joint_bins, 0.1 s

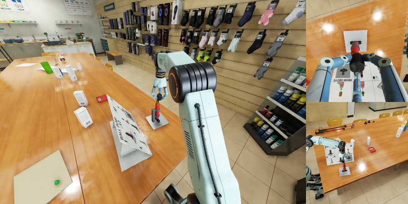R joints 32 23 67 6 80 -166, 472 -279 253, 0 0 -100, -69 72 0, 29, tips 0 -23 146, 20 10 146, -20 12 146. Torso joints 155. Base. Camera 48 153 650, 61 -53 -59, -66 -75 0

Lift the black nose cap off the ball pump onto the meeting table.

134 124 137 129 124 129 26 128 128 128 128 128 128 128 128 128 128 128 128 128
